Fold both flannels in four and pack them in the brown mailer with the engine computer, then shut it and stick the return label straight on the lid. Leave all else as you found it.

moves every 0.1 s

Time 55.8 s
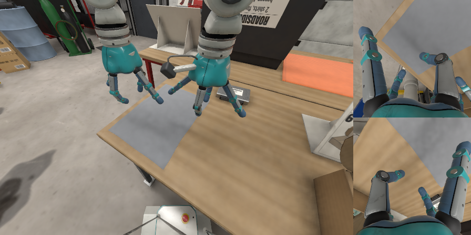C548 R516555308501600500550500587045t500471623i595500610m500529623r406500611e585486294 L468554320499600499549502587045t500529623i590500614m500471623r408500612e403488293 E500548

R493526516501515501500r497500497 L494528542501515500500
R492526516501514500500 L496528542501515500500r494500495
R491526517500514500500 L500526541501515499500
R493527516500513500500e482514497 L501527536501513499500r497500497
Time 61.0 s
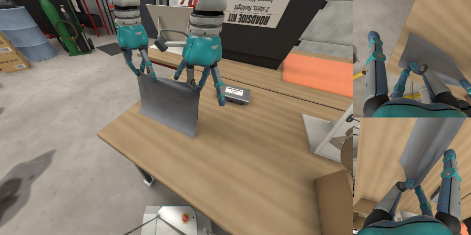C548 R513546318500600500575500566000t500499624i580500620m500511627r419500620e581484295 L470547346500600500575500567000t500501624i582500620m500490627r422500621e418483297 E500548

R500472491i501500499 L499472490
R496494485i498500501r503500501 L494493485
R491512479r504500502 L490512480
R489522478r504500502 L488522479
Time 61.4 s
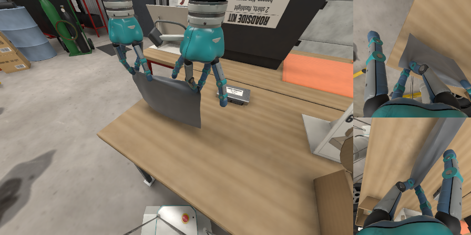C548 R511546311500600500575501567000t500499624i579500621m500511627r422500621e581482295 L467547339499600500574500567000t500501624i582500620m500490627r423500622e411481296 E500548

R489527478i498500501r504500502 L487527478
R489528478 L487528477
R488527479 L487528477
R487527480i499500500 L486527478
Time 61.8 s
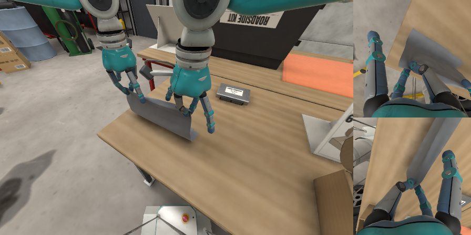C548 R506558302500600500575500566000t500499624i578500621m500511627r424500622e577491294 L461559330500600500574500567000t500501624i582500619m500490627r423500622e403487293 E500548

R486526480 L487526478
R486526480i499500500e485517495 L488526478
R487526480i498500501e485515495 L488526479
R487527479 L488526479
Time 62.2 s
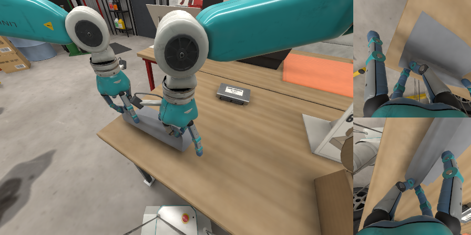C548 R499570294500600500575500567000t500499624i576500622m500511627r425500622e571498292 L455571321500600500574500567000t500501624i582500619m500490627r423500622e397493288 E500548

R487527478 L489525479
R486527479 L489524479
R487523481 L489522481
R489518484 L490518484
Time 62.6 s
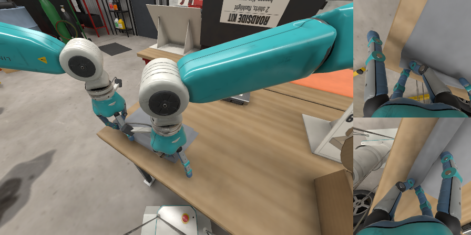C548 R494582286500600500575500566000t500499624i575500622m500511627r425500622e564506287 L451582313500600500574500567000t500501624i582500619m500490627r423500622e392499283 E500548

R494510490 L494510490
L498503496
hold
hold
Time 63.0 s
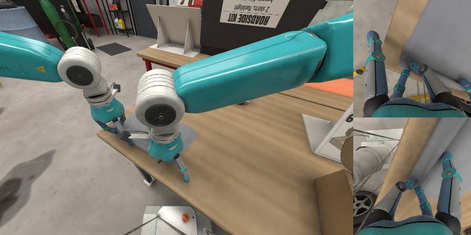C548 R493584284500600500575500566000t500499624i575500622m500511627r425500622e562509286 L449584311500600500574500567000t500501624i582500619m500490627r423500622e391500282 E500548

hold
hold
hold
hold
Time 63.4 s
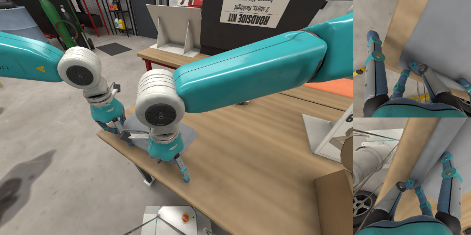C548 R493584284500600500575500566000t500499624i575500622m500511627r425500622e562509286 L450584311500600500574500567000t500501624i583500619m500490627r423500622e391500282 E500548

hold
hold
hold
hold
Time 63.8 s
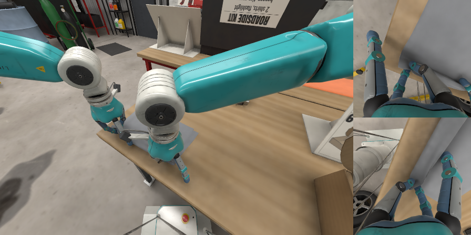C548 R493584284500600500575500566000t500499624i575500622m500511627r425500622e562509286 L450584311500600500574500567000t500501624i583500619m500490627r423500622e391500282 E500548

hold
hold
hold
hold
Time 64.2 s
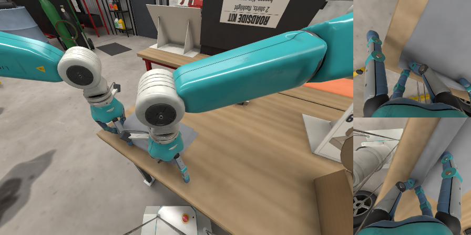C548 R493584284500600500575500566000t500499624i575500622m500511627r425500622e562509286 L450584311500600500574500567000t500501624i583500619m500490627r423500622e391500282 E500548

hold
hold
hold
hold
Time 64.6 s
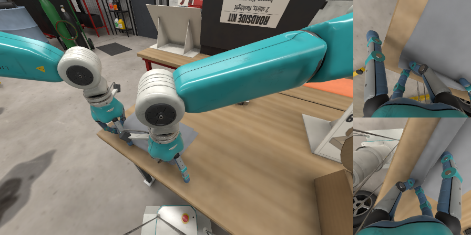C548 R493584284500600500575500566000t500499624i575500622m500511627r425500622e562509286 L450584311500600500574500567000t500501624i583500619m500490627r423500622e391500282 E500548

hold
hold
hold
hold
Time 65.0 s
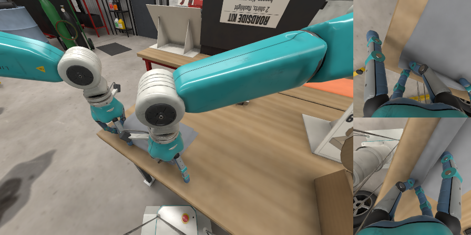C548 R493584284500600500575500566000t500499624i575500622m500511627r425500622e562509286 L450584311500600500574500567000t500501624i583500619m500490627r423500622e391500282 E500548

hold
hold
hold
hold
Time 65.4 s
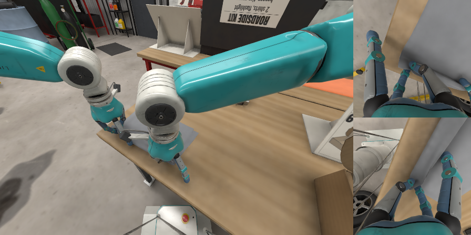C548 R493584284500600500575500566000t500499624i575500622m500511627r425500622e562509286 L450584311500600500574500567000t500501624i583500619m500490627r423500622e391500282 E500548

hold
hold
hold
hold
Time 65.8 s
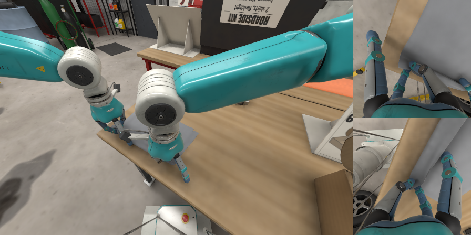C548 R493584284500600500575500566000t500499624i575500622m500511627r425500622e562509286 L450584311500600500574500567000t500501624i583500619m500490627r423500622e391500282 E500548

hold
hold
hold
hold
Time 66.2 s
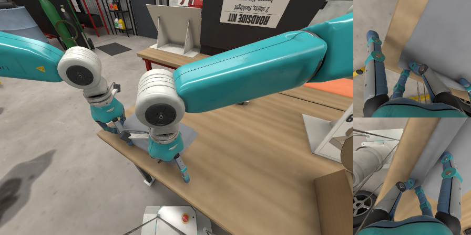C548 R493584284500600500575500566000t500499624i575500622m500511627r425500622e562509286 L450584311500600500574500567000t500501624i583500619m500490627r423500622e391500282 E500548

hold
hold
hold
hold
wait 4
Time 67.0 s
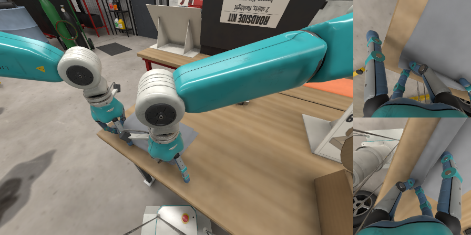C548 R493584284500600500575500566000t500499624i575500622m500511627r425500622e562509286 L450584311500600500574500567000t500501624i583500619m500490627r423500622e391500282 E500548

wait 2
Lt500484489
Rt500510493i504500498m500479486r496500498 Lt500491493i504500497m500521486r497500498
Rt500491499i512500494m500498494r488500494 Lt500510499i506500496m500502493r490500494
Rt500478500i516500491m500515497r485500491 Lt500522500i511500492m500484496r486500491
Rt500475500i513500492m500519498r483500488 Lt500526501m500480497
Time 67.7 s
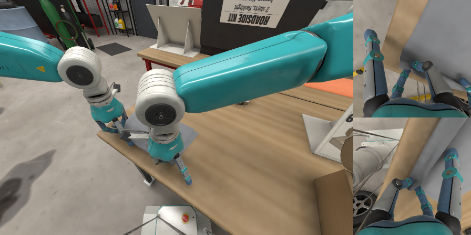C548 R493584284500600500575500566006t500491624i585500617m500511623r414500617e562509286 L450584311500600500574500567006t500509623i587500616m500490622r416500617e391500282 E500548

Rt500483499i508500494m500520500 Lt500519499i506500495r489500492
Rt500489499m500510500r492500493 Lt500511499i503500497m500489500
Rt500495500i504500497 Li504500496m500496500r495500496
Rt500497500i504500497
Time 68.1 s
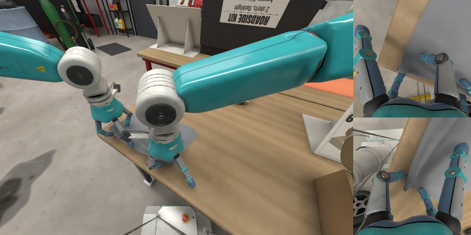C548 R493584284500600500575500566044t500471623i593500612m500529623r406500611e562509286 L450584311500600500574500567044t500529623i593500611m500471623r405500610e391500282 E500548

hold
L500497499r499500499
R501490500i502500498 L500489501
R503480500500499500500i501500499 L499479503
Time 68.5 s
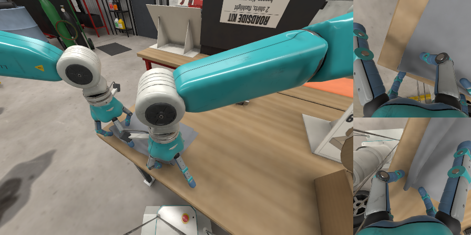C548 R493583284500600500575500566045t500471623i596500609m500529623r406500611e562508286 L450583311500600500574500567045t500530623i596500608m500471623r404500609e391499282 E500548

R506477506500495500500 L499476500500495500500
R508480514500489500500e507482510 L499480495500489500500
R507487519500484500500e505482509 L500487492500484500500
R506494521500482500500 L502494489500482500500
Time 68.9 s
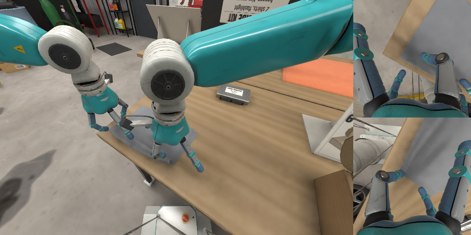C548 R496575290500600500564501577045t500471623i596500609m500529623r406500611e565501290 L449575310500600500564500577045t500530623i596500608m500471623r404500608e388496282 E500548

R505497521500481500500 L503498487500481500500
R504498522500481500500 L504498487500481500500
R502499522501481500500 L505498488500481500500
R501499522501481500500 L507499488500481500500
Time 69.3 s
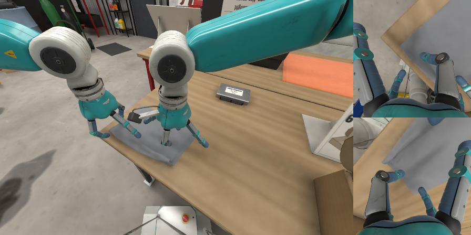C548 R497575299500600500540500592045t500471623i596500609m500529623r406500611e566498292 L451575305500600500539500592045t500530623i596500608m500471623r404500608e387499280 E500548

R500500520500481500500 L509498489500481500500
R498500520500481500500 L510498489500481500500
R496499520500481500500 L511499490500481500500
R495498520500481500500 L511499491500481500500
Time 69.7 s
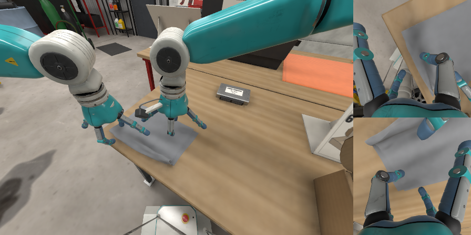C548 R497576309500600500512500599045t500471623i596500609m500529623r406500611e562496292 L455575301500600500511500599045t500530623i596500608m500471623r404500608e388503279 E500548

R494498518500481500500 L512498492500481500500
R494498516500481500500 L513498493500481500500
R494498515501481500500 L514498494500481500500
R495498515501481500500 L514499495500481500500
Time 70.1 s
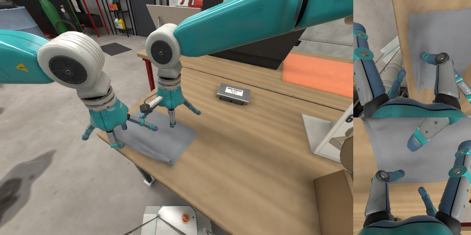C548 R494576316500600500483501599045t500471623i596500609m500529623r406500611e557496292 L461575298500600500482500598045t500530623i596500608m500471623r404500608e392508278 E500548

R495498513500481500500 L515499496500481500500
R494498511500481500500 L515499497500482500500
R492498510500481500500 L515500499500482500500
R492500510500481501500 L514501500500481500500
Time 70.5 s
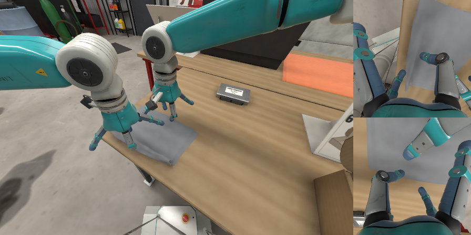C548 R492576322500600499456501590045t500471623i596500609m500529623r406500611e551495291 L467576297500600500455500589045t500530623i596500608m500471623r404500608e398513278 E500548

R494508508500484500500 L512508500501484500500
R496518505501488500500 L509517500501489500500
R497522501501494500500 L505522499500494500500
R499521498500498500500 L501521499
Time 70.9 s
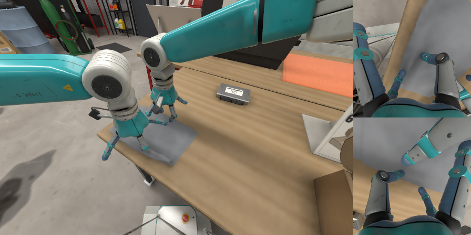C548 R490583325500600500440500580045t500471623i596500609m500529623r406500611e544500287 L471583297500600500440500580045t500530623i596500608m500471623r404500608e403518276 E500548

R500513498 L500513499
R500504499
L500500500t500499500i500500501m500502500
Lt500495499i498500502m500507498r503500503
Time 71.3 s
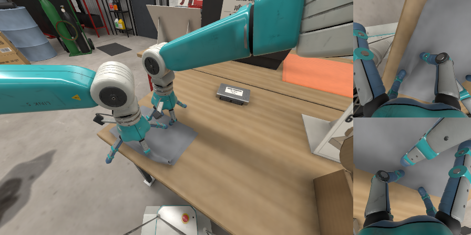C548 R490586325500600500440500580044t500471623i596500609m500528622r406500611e542502285 L471586297500600500439500580045t500529623i596500608m500471622r404500608e403519275 E500548

R501500499500500500500t500502500m500499501 Lt500492498i495500504m500511497r505500504
Rt500505500m500497501 Lt500488496i495500504m500516494r505500504
Lt500489496i495500504m500516494r505500504
Rt500505500m500496500 L500499499t500491497i495500504m500513495r505500504
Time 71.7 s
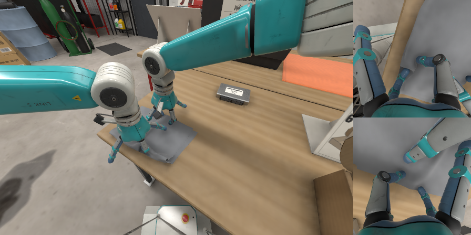C548 R490586325500600500440500580039t500474623i596500609m500527623r406500611e542502285 L471587297500600500439500580019t500518619i592500612m500486618r409500613e403519275 E500548

R501501498t500505500m500496500 L500499499t500494499i495500504r505500504
Rt500505500m500496500 L500500499t500495499i494500504m500506499r506500504
R501500498t500505500 L500501500t500496500i494500504r506500504
Rt500505500m500497501 L500501500t500495499i494500504m500504500r505500503
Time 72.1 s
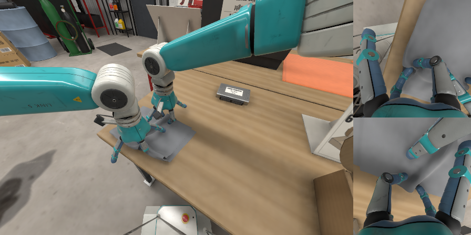C548 R490586324500600500440500580029t500480623i596500609m500522622r406500611e542502285 L471587297500600500440500580004t500511618i585500617m500494616r415500617e403520275 E500548

Rt500504500m500497501 L500501500t500495499i494500503m500505499r505500503
Rt500505500m500496501 L500501499t500495499i494500503m500506498
Rt500505500m500496500 Lt500494499m500507498r504500502
Rt500505500m500496500 Lt500494499i495500502m500508498
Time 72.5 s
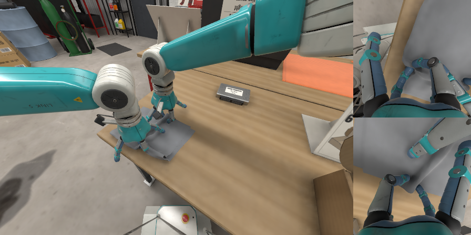C548 R489586324500600500440500580020t500485623i596500609m500518623r406500611e542502285 L471587297500600500440500580000t500509618i579500620m500495616r418500619e403520275 E500548

R501501499t500505500m500496500 Lt500493498m500509497
Rt500505500m500496501 L500501499t500492498m500510496r503500502
Rt500505500 Lt500492497r503500501
Rt500505500m500496501r498500498 L499501499t500491496m500511494
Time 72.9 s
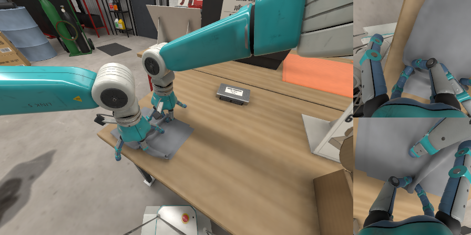C548 R489586324500600500440500580009t500491623i596500609m500514623r406500611e542502285 L471587297500600500440500580000t500508620i575500621m500495619r421500621e403520275 E500548

Rt500505500m500496500
Rt500505500m500496500 L499501499m500512493r502500501
R501500500t500505500m500496500
Rt500501499m500499500
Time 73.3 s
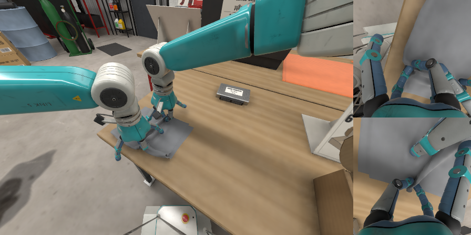C548 R489586324500600500440500580003t500495624i596500609m500511623r407500611e542502285 L471587297500600500440500580000t500507620i575500622m500495619r423500621e403519275 E500548

Rt500507496i499500501m500492496r498500498
Rt500512492i495500504m500484491r501500500
Rt500516490m500479487r503500503
Ri495500504r504500503
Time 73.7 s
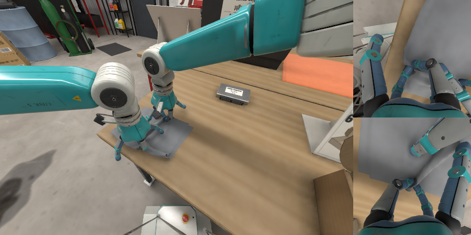C548 R489586324500600500440500580001t500496623i593500611m500510623r409500613e542502285 L471587297500600500440500580000t500507620i575500622m500495619r423500621e403519275 E500548

Ri495500504m500480488r504500503
Ri495500504r504500503 L499500499
R501493500i494500504r505500503 L499494498
R501485501i494500504r503500502 L499486498
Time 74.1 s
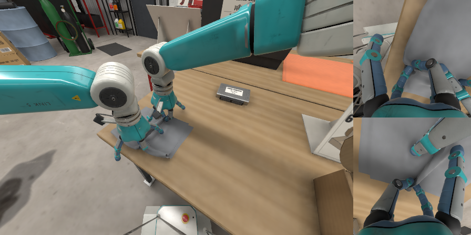C548 R489585324500600500440500580000t500496623i587500616m500510623r414500617e543501286 L471586297500600500439500580000t500507620i575500622m500495620r424500622e403519275 E500548

R500480501i494500504 L500480500
R500480499i494500503r503500502 L501479501
R500487499 L501485501
Ri497500502r502500501 L501493500499500501500
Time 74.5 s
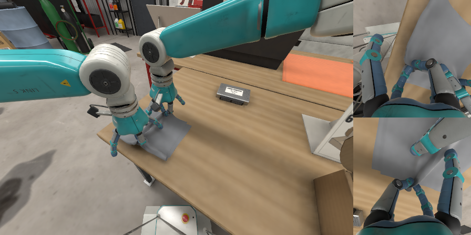C548 R489579325500600500440500580000t500496623i580500620m500510623r417500619e546498288 L471579297500600500440500580000t500508621i575500622m500495620r424500622e402517277 E500548

Ri496500502
R500498499 L500498499500500500500
Ri499500500r502500501 L500498499
Ri499500500
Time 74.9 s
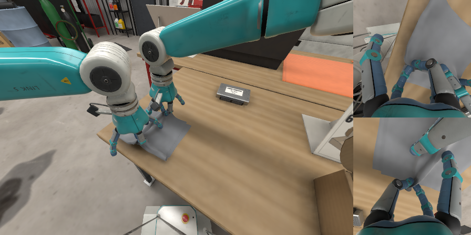C548 R489579325500600500440500580000t500496623i577500622m500510623r418500619e546498288 L471579297499600499439500580000t500508621i575500622m500495620r424500622e402517277 E500548

Ri499500500
Rr502500501 Li497500501
Li492500503r508500503
Li492500503
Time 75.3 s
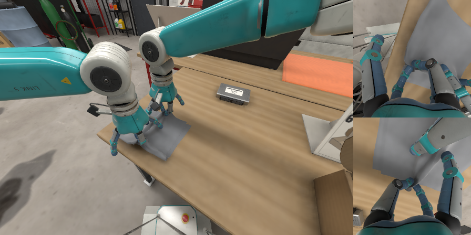C548 R489579325500600500440500580000t500496623i576500622m500510623r421500620e546498288 L471579297499600499439500580000t500508621i573500622m500495620r425500622e403517277 E500548

Rr501500501 Li491500503r509500503
Li491500503r509500503
Rr501500500 Li491500502r509500502
Rr498500499 Li491500502r509500502
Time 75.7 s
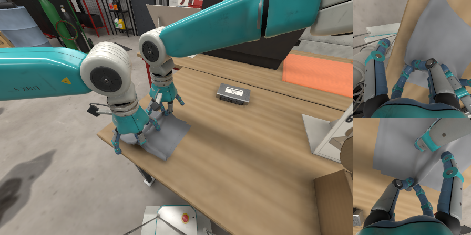C548 R489579325500600500440500580000t500496623i576500622m500510623r421500621e546498288 L471579297499600499439500580000t500508621i562500626m500495620r436500626e403517277 E500548

Rr498500499 Li491500502r509500502
Rr500500499 Li491500501r509500502
Rr499500499 Li491500501r509500501
Rr500500499 Li491500501r509500501
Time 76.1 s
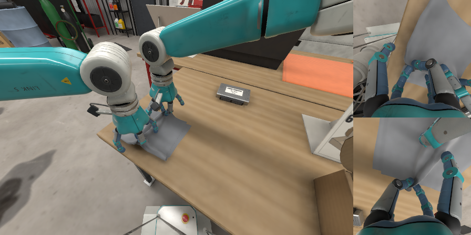C548 R489579325500600500440500580000t500496623i576500622m500510623r421500620e546498288 L471579297499600499439500580000t500507621i552500628m500495620r447500628e403517277 E500548

Rr503500501 Li492500500
Li493500500r506500500
Ri498500500r506500503
Ri492500503r506500502 Li496500499
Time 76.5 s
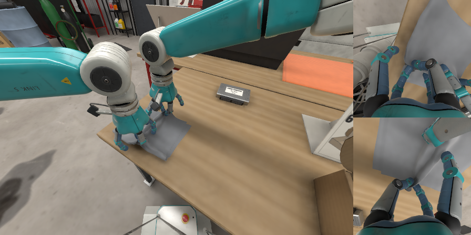C548 R489579325500600500440500580000t500496623i575500622m500510623r424500621e546498288 L471579297499600499439500580000t500507621i544500628m500495620r454500628e403517277 E500548

Ri492500503r508500503 Lr503500499
Ri491500503r509500503 Li497500499
Ri491500503r509500503 Li497500499r503500499
Ri491500502r509500503 Li497500499r503500499
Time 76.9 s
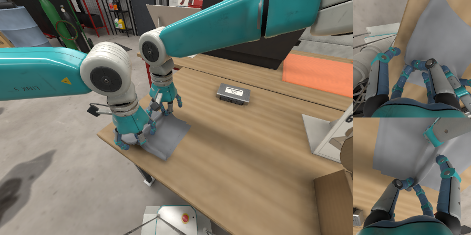C548 R489579325500600500440500580000t500496623i566500625m500510623r433500625e546498288 L471579297499600499439500580000t500507621i540500627m500495620r457500627e403517277 E500548

Ri491500502r509500502 Li497500499r504500499
Ri491500502r509500502 Li497500499
Ri491500501r509500502 Li497500499r503500499
Ri491500501r509500501 Li497500499r503500499
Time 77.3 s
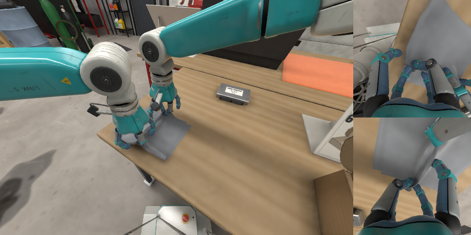C548 R489579325500600500440500580000t500496623i557500627m500510623r442500627e546498288 L471579297499600499439500580000t500507621i537500626m500495620r461500626e403517277 E500548

Ri491500501r509500501 Li497500499r503500499
Ri491500501r508500501 Li497500499r503500499
Ri492500500r507500500 Li497500499r503500499
Lr503500499
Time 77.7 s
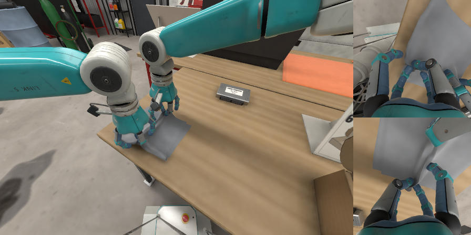C548 R489579325500600500440500580000t500496623i545500628m500510623r453500628e546498288 L471579297499600499439500580000t500507621i533500624m500495620r464500625e403517277 E500548

R501493498501501500500r504500500 L499493500500501500500i498500499r503500499
R501482497501503500500i497500499r503500499 L498483500500503500500r503500499
R502470497500505500500i497500499r503500499 L498473500500505500500
R503462497500507500500i497500499r503500499 L498464501500507500500r502500499
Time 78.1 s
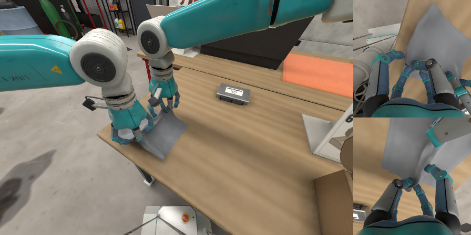C548 R490572324500600500443500582000t500496624i541500627m500509623r458500627e550494291 L471573298499600499443500582000t500507621i531500623m500495620r467500624e401514278 E500548

R505457495500508500500i497500499r503500499e518475513 L499460500500508500500
R508457489499510500500i497500499r503500499 L502461496500509500500
R512460482499511500500i497500499r503500499 L506462491500511500500
R518464477500513500500i497500499r503500499 L509464486500513500500
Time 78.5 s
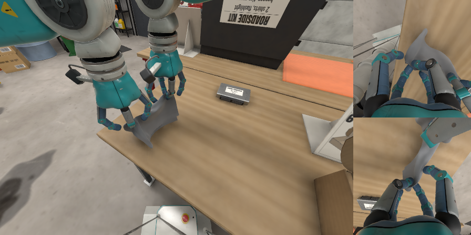C548 R493554319500600500456500590000t500496624i538500626m500509623r461500626e560484296 L471556296500600500455500589000t500507621i531500623m500495620r469500623e400506283 E500548

R522467473500514500500i497500499r503500499 L511465483500515500500e508481514
R523471470499515500500i497500499r503500499 L511466481500515500500e508473517
R521472469499515499500i497500499r503500499 L511468481499515500500e510474516
R519472469500515499500i497500499r503500499 L512470483499514500500e513473516
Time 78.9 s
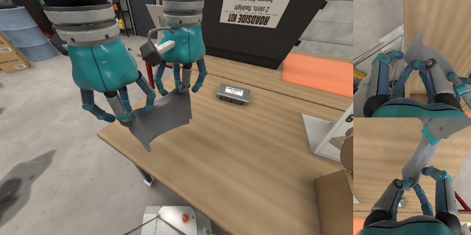C548 R503542307500600500477500597000t500496624i535500625m500510623r464500625e574478297 L476542289500600500476500597000t500507621i531500623m500495620r469500623e404497290 E500548

R517473471500513500500r503500499 L511474485500513500500e513474514
R514478476499510500500i498500499r503500499 L509479487500510500500e511480510
R508485484499507500500 L507486491500507500500
R503493492r502500499 L503493496
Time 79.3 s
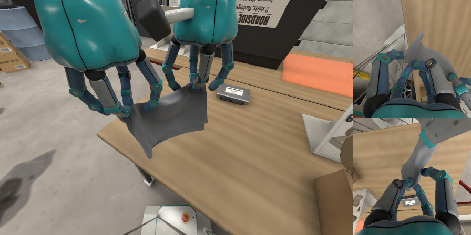C548 R508533297500600500492500600000t500496623i532500624m500510623r467500624e580473297 L480533284499600500492500600000t500507621i531500623m500495620r469500623e409488294 E500548

L500497499
R500498499
hold
hold
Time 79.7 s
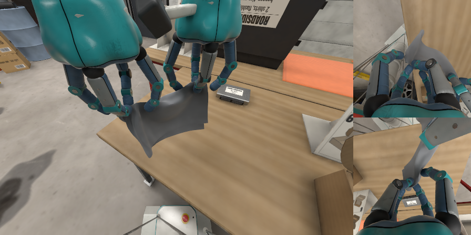C548 R509532297500600500493500600000t500496623i532500624m500510623r469500623e581473297 L480533283499600500492500600000t500507621i531500623m500495620r469500623e409488294 E500548

B500500498
B500500492
B499500484
B498500476
